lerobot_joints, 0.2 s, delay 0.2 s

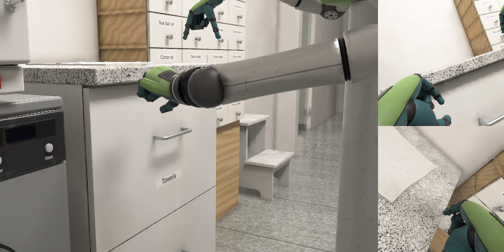R joints 60 18 -57 89 42 -77 29, 618 0 989, 0 0 -100, 89 46 0, 72, tips 15 -12 123, 16 105 124, 6 44 75, -10 40 67, -21 39 60. L joints -39 -4 34 113 116 -36 -85, 319 358 823, 74 -22 -64, -68 -23 -70, 11, tips 15 -28 123, 16 -65 124, 6 -43 74, -10 -40 66, -22 -39 60. Camera -442 842 923, 79 -59 -17, -60 -80 0
{"right_j1.pos": 60.5, "right_j2.pos": 18.1, "right_j3.pos": -57.4, "right_j4.pos": 89.3, "right_j5.pos": 41.8, "right_j6.pos": -77.1, "right_j7.pos": 29.2, "right_grip.pos": 75, "right_thumb_x.pos": 15.1, "right_thumb_y.pos": -12.3, "right_thumb_z.pos": 123.0, "right_index_x.pos": 15.6, "right_index_y.pos": 105.5, "right_index_z.pos": 123.8, "right_middle_x.pos": 5.9, "right_middle_y.pos": 43.9, "right_middle_z.pos": 74.8, "right_ring_x.pos": -10.2, "right_ring_y.pos": 40.4, "right_ring_z.pos": 66.8, "right_little_x.pos": -20.9, "right_little_y.pos": 38.6, "right_little_z.pos": 60.1, "left_j1.pos": -38.9, "left_j2.pos": -4.5, "left_j3.pos": 33.9, "left_j4.pos": 112.9, "left_j5.pos": 116.0, "left_j6.pos": -36.1, "left_j7.pos": -85.2, "left_grip.pos": 11, "left_thumb_x.pos": 15.0, "left_thumb_y.pos": -28.4, "left_thumb_z.pos": 123.3, "left_index_x.pos": 15.7, "left_index_y.pos": -65.4, "left_index_z.pos": 124.2, "left_middle_x.pos": 6.3, "left_middle_y.pos": -43.4, "left_middle_z.pos": 74.2, "left_ring_x.pos": -10.0, "left_ring_y.pos": -39.9, "left_ring_z.pos": 65.8, "left_little_x.pos": -21.5, "left_little_y.pos": -38.7, "left_little_z.pos": 59.5}

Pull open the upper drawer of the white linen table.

{"right_j1.pos": 60.5, "right_j2.pos": 18.1, "right_j3.pos": -57.4, "right_j4.pos": 89.3, "right_j5.pos": 41.8, "right_j6.pos": -77.0, "right_j7.pos": 29.2, "right_grip.pos": 74, "right_thumb_x.pos": 14.9, "right_thumb_y.pos": -12.0, "right_thumb_z.pos": 123.1, "right_index_x.pos": 15.7, "right_index_y.pos": 105.6, "right_index_z.pos": 124.2, "right_middle_x.pos": 5.9, "right_middle_y.pos": 43.9, "right_middle_z.pos": 74.7, "right_ring_x.pos": -10.2, "right_ring_y.pos": 40.5, "right_ring_z.pos": 65.9, "right_little_x.pos": -20.7, "right_little_y.pos": 38.7, "right_little_z.pos": 59.4, "left_j1.pos": -28.2, "left_j2.pos": -4.2, "left_j3.pos": 29.2, "left_j4.pos": 87.3, "left_j5.pos": 140.9, "left_j6.pos": -55.8, "left_j7.pos": -119.2, "left_grip.pos": 19, "left_thumb_x.pos": 14.5, "left_thumb_y.pos": -23.6, "left_thumb_z.pos": 124.1, "left_index_x.pos": 14.8, "left_index_y.pos": -70.3, "left_index_z.pos": 124.8, "left_middle_x.pos": 6.2, "left_middle_y.pos": -43.4, "left_middle_z.pos": 75.1, "left_ring_x.pos": -10.0, "left_ring_y.pos": -39.9, "left_ring_z.pos": 66.5, "left_little_x.pos": -21.3, "left_little_y.pos": -38.6, "left_little_z.pos": 60.0}
